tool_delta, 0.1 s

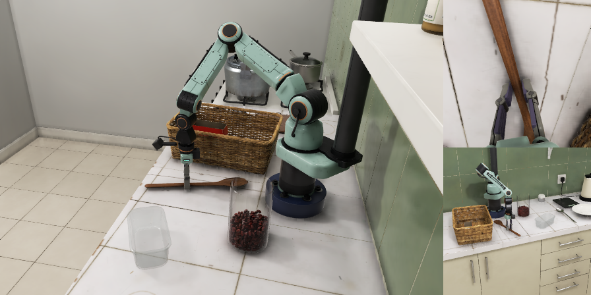R -84 612 940, 0 100 0, -11 0 99, 17. Camera 634, 1 47 88, 100 -3 0

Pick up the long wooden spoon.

R500500453500500500483
